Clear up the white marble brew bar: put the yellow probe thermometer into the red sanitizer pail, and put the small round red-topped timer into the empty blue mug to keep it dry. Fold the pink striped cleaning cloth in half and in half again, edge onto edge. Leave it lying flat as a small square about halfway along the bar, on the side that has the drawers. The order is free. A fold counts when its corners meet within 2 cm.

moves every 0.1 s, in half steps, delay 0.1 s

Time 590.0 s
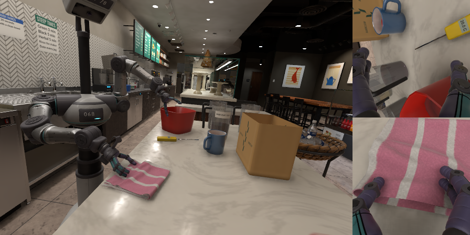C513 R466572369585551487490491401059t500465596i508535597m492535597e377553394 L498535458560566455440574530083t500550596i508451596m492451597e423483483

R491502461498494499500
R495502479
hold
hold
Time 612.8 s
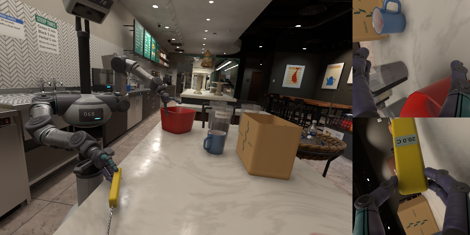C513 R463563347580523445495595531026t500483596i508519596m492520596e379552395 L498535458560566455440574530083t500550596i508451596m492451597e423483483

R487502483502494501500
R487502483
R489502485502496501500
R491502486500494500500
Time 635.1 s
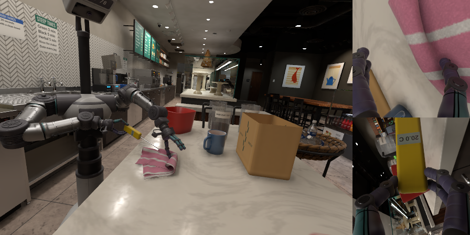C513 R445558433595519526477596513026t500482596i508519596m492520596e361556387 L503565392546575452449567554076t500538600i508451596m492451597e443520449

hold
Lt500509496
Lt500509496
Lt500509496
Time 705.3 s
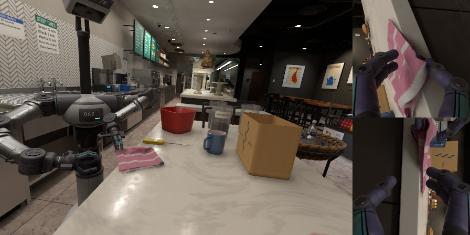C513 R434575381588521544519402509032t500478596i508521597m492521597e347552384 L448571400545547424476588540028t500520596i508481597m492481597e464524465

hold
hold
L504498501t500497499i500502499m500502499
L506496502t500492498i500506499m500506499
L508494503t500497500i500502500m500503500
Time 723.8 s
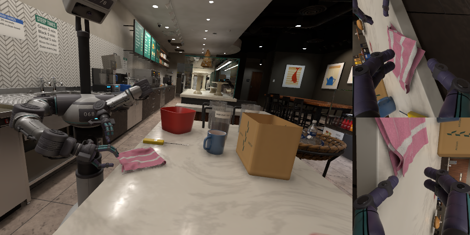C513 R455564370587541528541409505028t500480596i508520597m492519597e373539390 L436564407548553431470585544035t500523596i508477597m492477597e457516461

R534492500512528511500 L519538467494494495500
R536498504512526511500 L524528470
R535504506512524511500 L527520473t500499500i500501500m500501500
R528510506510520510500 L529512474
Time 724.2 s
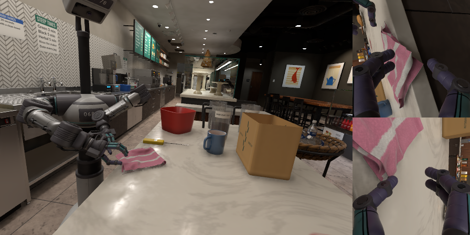C513 R463563370587547514548413489029t500479596i508520597m492520597e379536394 L441571400552550431470587540035t500523596i508477597m492477597e457521458

R519512504507514508500 L528506476e512516504
R510516503503508502500 L525502479t500499500i500501500m500501500e511510505
R504520501 L523498482t500498500i500502500m500502500
R500518500 L520494490t500496499i500503499
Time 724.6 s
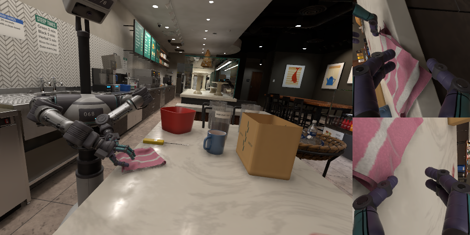C513 R466566371586550508550416480030t500479596i508520597m492520597e383538396 L447573395552550431470587540033t500523596i508478597m492478597e458523459

R500514500 L515492496t500488497i500509498m500509498
L510494500t500497500i500503500m500503500
L507496500t500495499i500504499m500505499
Rt500497500 L504498501t500503501i500499501m500499501
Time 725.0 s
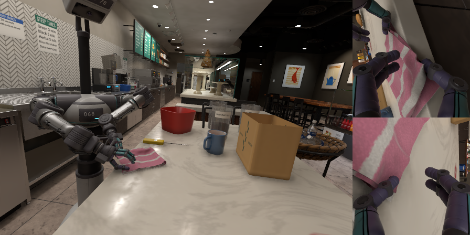C513 R466569371586550508550416481028t500481596i508520597m492520597e383539397 L450572394552550431470587540021t500515595i508484596m492483596e459522460

hold
hold
Rt500496500
Rt500496501 Lt500499500i500501500m500501500
L503498502t500497499i500503499m500503499
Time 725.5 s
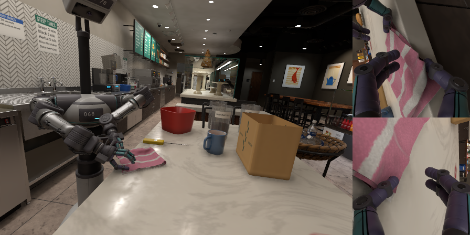C513 R466569371586550508550416481028t500481595i508520597m492520597e383539397 L450571394552550431470587540024t500518596i508483597m492483597e459522460

Rt500496501 L506498505t500499500i500501500m500502500
Rt500495501 L507500508m500501500
L505500506t500496499i500503499m500503499
L504500505t500500501i500501500m500501500
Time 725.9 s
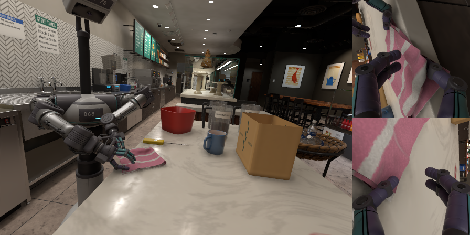C513 R466569371586550508550416481029t500480596i508520597m492520597e383539397 L452571395552550431470587540021t500516595i508484597m492484597e460522461

Lt500497500i500504500m500504500
Rt500494501 L499502502t500497501i500503501
L499504502t500497500i500502500m500502500
L499504502t500500501
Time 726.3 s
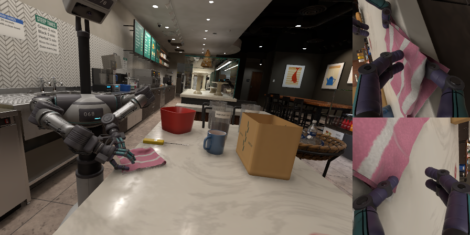C513 R466568371586550508550416481029t500480596i508520597m492520597e383539397 L452572396552550431470587540014t500513596i508487597m492488597e461522462

Rt500494501 L499504502t500498500i500503500m500503500
L498504503t500495500i500504500m500504500
Rt500493501 Li500504500m500504500
L499502502t500495500i500505500m500504500
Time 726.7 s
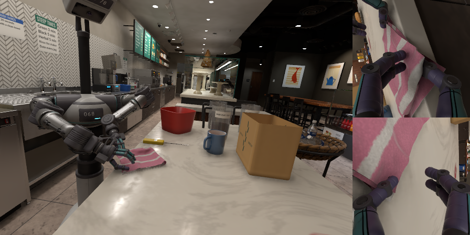C513 R466568371586550508550416481029t500480596i508520597m492520597e383539397 L451573396552550431470587540007t500509596i508491597m492491597e461522461

L499502502t500495500i500505500m500504500
L498502506t500495500i500505500m500504500
L496500509t500495500i500505500m500505500
L496500512t500495500i500506500m500505500
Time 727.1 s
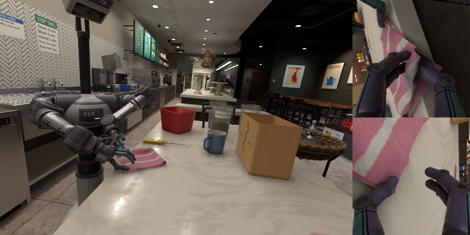C513 R466568371586550508550416481029t500480596i508520597m492520597e383539397 L451573397552550431470587540000t500505597i508494597m492494597e461522462

L496500512t500494499i500507499m500506499
Rt500493500 L495500514t500493499i500508499m500507499
L495500514i500508498m500509498
Rt500493500 Lt500493496i500508496m500508496
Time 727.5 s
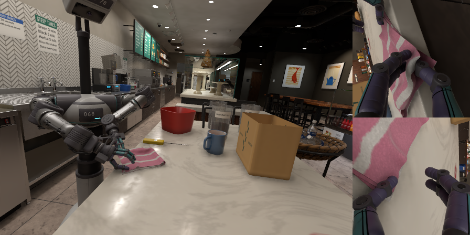C513 R466568371586550509550416480030t500479596i508520597m492520597e383539397 L450573399552550431470587540000t500503598i508495599m492493599e461522462

Rt500493501 L498500503t500488493i500512494m500513494
Lt500487493i500513494m500514494
hold
Lm500513494
hold
Lt500491495i500508495m500510495
L499498502t500495497i500506497m500508497
Rt500493502 L497496500t500502499i500500498m500502498
L498496499t500499498i500503498m500506497
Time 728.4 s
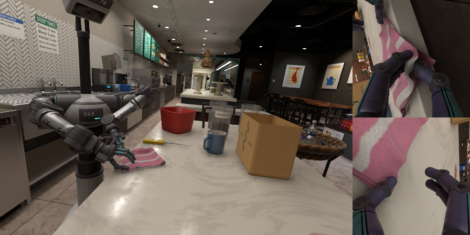C513 R466568371586550509550416480030t500479596i508520597m492520597e383539397 L450573400552550431470587540000t500503597i508496599m492494599e461522462

L498496499t500502499i500500498m500503497
L501496498t500500498i500502498m500504497
Rt500494501 L501496498t500503498i500498498m500500497
L500496497t500501499i500499499m500502498
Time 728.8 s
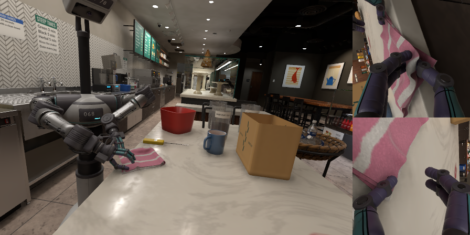C513 R466568371586550509550416480030t500479597i508520597m492520597e383539397 L450572399552550431470587540000t500506596i508496597m492495597e461521462

L500496497t500504499i500495499m500498498
Lt500503500i500496500m500497499
Rt500493500 L495498504t500506501i500494501m500493500
R500502500 L489498509t500503501i500497501m500495501
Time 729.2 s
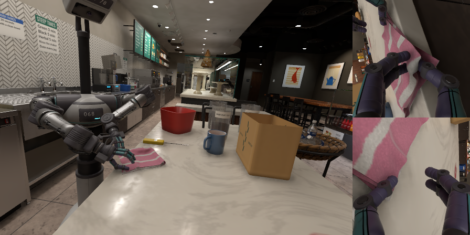C513 R466568371586550508550416480030t500479597i508520597m492520597e383539397 L450572399552550431470587540005t500509595i508492596m492493595e461521462

R500494500 L482498514t500505501i500494501m500493502
R498484499 L479496519t500502500i500497500m500497501
R491476499 L477492521t500505500i500494500m500495501e500498500
R484476498498496499500t500499500 L477486525t500501500i500499500m500499500
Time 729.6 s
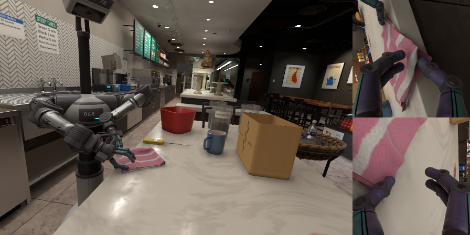C513 R466566371586550508550416481035t500474597i508520597m492520597e382537396 L446571402552550431470587540015t500514596i508487597m492487597e460520462

R472484497493484492500t500504500 L477478528t500504500i500496500m500496500
R461496499489474487500t500506499 L479468532502500501500t500501500i500499500m500498500
R453502500487470483500 L485460534508504506500t500505500i500495500m500495500
R451504499487468483500 L492454534515508511500t500501500i500499500m500499500
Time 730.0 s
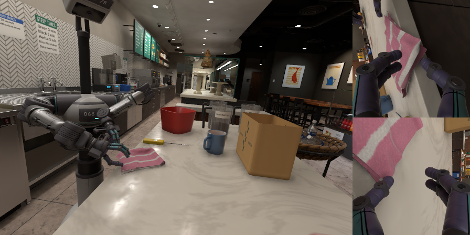C513 R460564370588545517547412491032t500477596i508520597m492520597e373537390 L441566408551551431470586541021t500517596i508484597m492484597e460515465

R451504499487468483500t500501500 L498458530515510511500t500504500i500496500m500496500
R451504499487470483500 L498466523513508509500t500506500i500494500m500494500
R458504499491474486500 L501480513t500507500i500492500m500492500
R468504499493478490500 Li500494500m500494500
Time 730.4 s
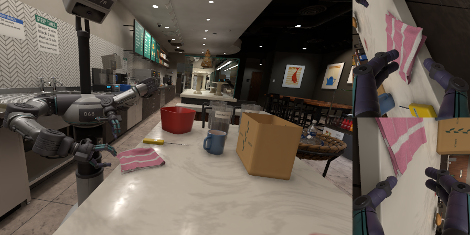C513 R450564370587537532537407507030t500479596i508520597m492520597e367541387 L441558414544561433467580550029t500520596i508481597m492481597e462510473

R483502500 L500498500
R493500500498496499500
Lt500501500
hold
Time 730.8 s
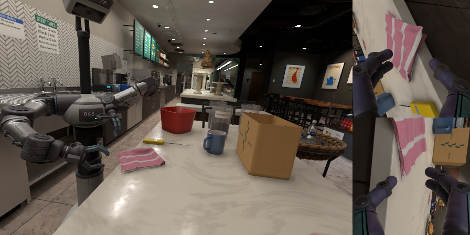C513 R446565370585534539531406514030t500479596i508520597m492520597e366542387 L441557414543561434466579551039t500525596i508475597m492475597e463510474

hold
hold
R485496504500502500500t500499500i500501500m500501500 L506500499498494506500
R471494509500506500500i500502500 L512500497495486514500
R463492510500506500500 L516500495493480520500
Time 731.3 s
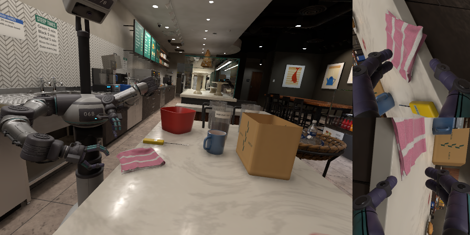C513 R444564370586534538531406514031t500479596i508520597m492521597e360541385 L441558414543562435462578549040t500526596i508475597m492475597e463510475

R463492510500506500500t500498500i500502500m500502500 L519502494491474526500
R466492510500506500500 L520502493490472527500
R467492508500506500500 L520502493490472527500
R478494506 L520502493490472527500e514520505
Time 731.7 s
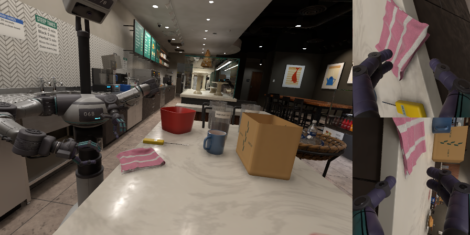C513 R437563372588534534532406512034t500477596i508522597m492522597e349538383 L446558413543566438440572535040t500526596i508475597m492475597e466513476

L520502493490472527500
L523500492491472526500
L522500494491472526500t500501500i500499500
L520502493490474527500
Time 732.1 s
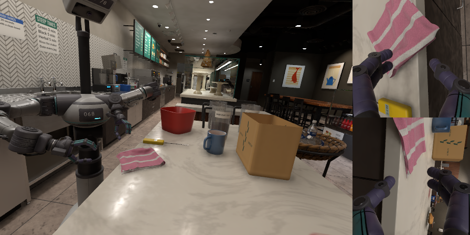C513 R435563373588534533532406512035t500477596i508522597m492523596e348538383 L450558411542570442422560516040t500526596i508475597m492475597e468516477

L520502493490474527500
L520502493490472527500
L522500494488472526500
L522500494488472526500
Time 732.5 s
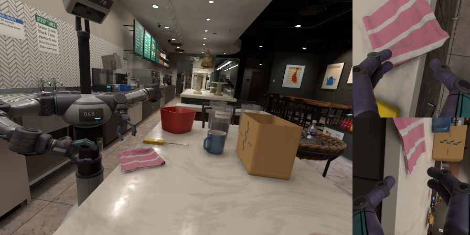C513 R435563373588534533532406512035t500477596i508522597m492523596e348538383 L454559410540573445411546497041t500527596i508474597m492475597e469518478

L521502491491472526500m500499500
L524504490491472526500
L524504490490472527500
L524506490490472527500
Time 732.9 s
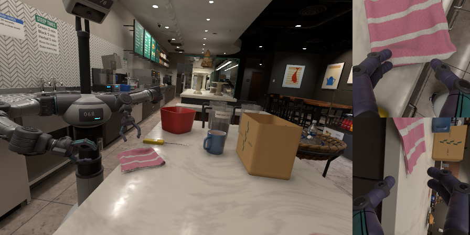C513 R435563373588534533532406512035t500477596i508522597m492523596e348538383 L460560408536577447407524473041t500527596i508474597m492474597e471521479

L523510489491476526500
L520514490494484515500
L517518490
L515520489
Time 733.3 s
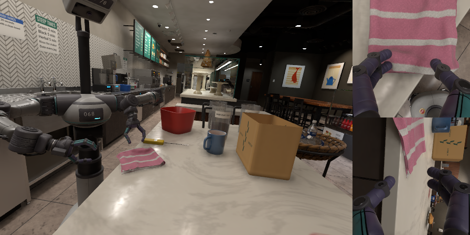C513 R435563373588534533532406512035t500477596i508522597m492523596e348538383 L464562406532579448410509458041t500527596i508474597m492474597e472524479

L514522488
L510524490
L504526495e504522495
L501524498e504520498
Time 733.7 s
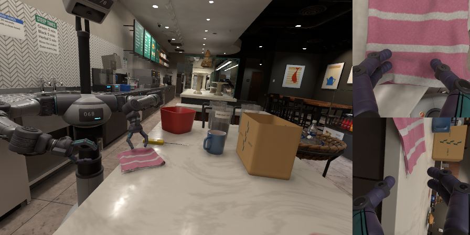C513 R435563373588534533532406512035t500477596i508522597m492523596e348538383 L467567403532579448410509458041t500527596i508474597m492474597e472528478

L502520501
L500518500
L499514502
hold
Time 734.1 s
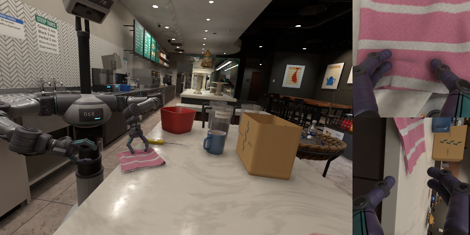C513 R435563373588534533532406512035t500477596i508522597m492523596e348538383 L467572403532579448410509458041t500527596i508474597m492474597e473530477

L500504500
hold
Lt500501500
hold
L503502500
L511502495
L523502492498498499500t500501500
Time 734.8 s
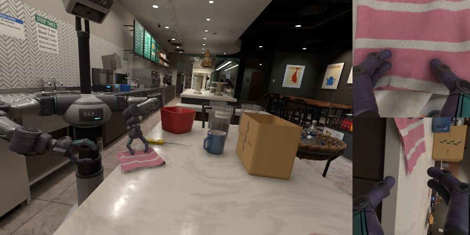C513 R435563373588534533532406512035t500477596i508522597m492523596e348538383 L467572403532579447410509458042t500527596i508474597m492474597e473530477

L534504488498496499500
L539504484497494498500
L538502478497494498500
L536502472497494498500
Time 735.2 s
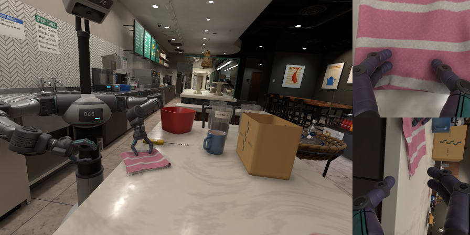C513 R435562373588534533532406512035t500477596i508522597m492523596e348538383 L474572401535577447411509455042t500528596i508474597m492474596e472531476

L524504463494494495500
L510504455490494490500
L502504447487494488500t500499501
L498504442485494489500
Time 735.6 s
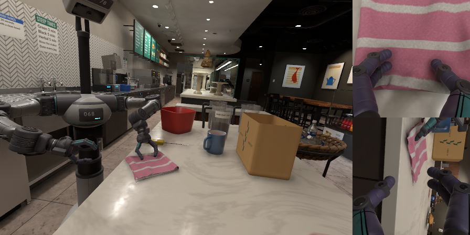C513 R435562373588534533532406512035t500477596i508522597m492523596e348538383 L479572394539573445413510451042t500527596i508474597m492474597e470532472

L495504439489496492500t500501501m500500501
L493504438490498493500
L492502440490498493500
L492502440492500494500t500503500m500501500
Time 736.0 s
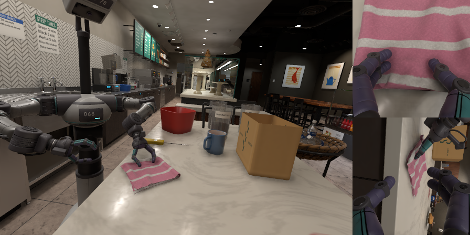C513 R435562373588534533532406512035t500477596i508522597m492523596e348538383 L478572380546565439415511448040t500525596i508474597m492473597e462535459

L490502439492500494500t500503500
L490504439492500494500t500504500
L492502450495500494500m500502500
L493500462496500495500
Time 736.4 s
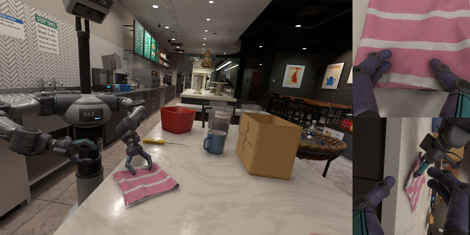C513 R435562373588534533532406512035t500477596i508522597m492523596e348538383 L476572367549559436416511447041t500526596i508474597m492473597e450540449

L496484482497500498500
L494464501m500501499
L496452512t500501500m500500499
L496454512t500499500
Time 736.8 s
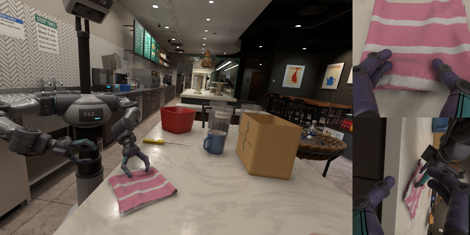C513 R435563373588534533532406512035t500477596i508522597m492523596e348538383 L475567365550557435416512447043t500529596i508474597m492475597e449537448

L497472508t500498500m500499500
L499490504
hold
hold
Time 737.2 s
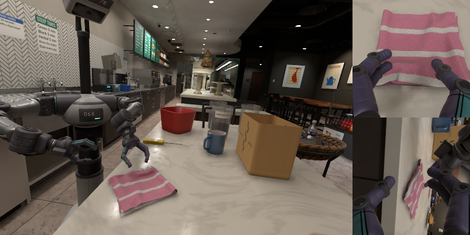C513 R435563373588534533532406512035t500477596i508522597m492523596e348538383 L475562366550557435416512447042t500528596i508474597m492474597e451535449

L503484517500498503500i500499500m500499500
L504470538501496508500t500501500
L508456558502492514500
L508448568504490515500i500499500m500499500
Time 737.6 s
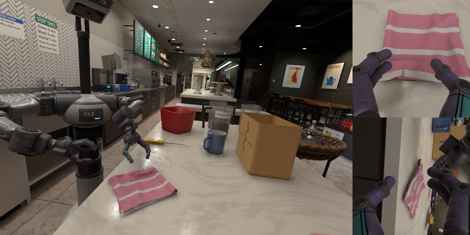C513 R435563373588534533532406512035t500477596i508522597m492523596e348538383 L475559370549559436417510446042t500527596i508474597m492474597e455532453

L512444575504490515500i500499500m500499500e548466560
R499498502500502500500i500501500 L515446581503490517500t500501500i500498500m500498500
R503498510506506502500 L520454584502486514500t500502500
R505496521514512505500t500499500m500501500 L523462587504482508500i500498500
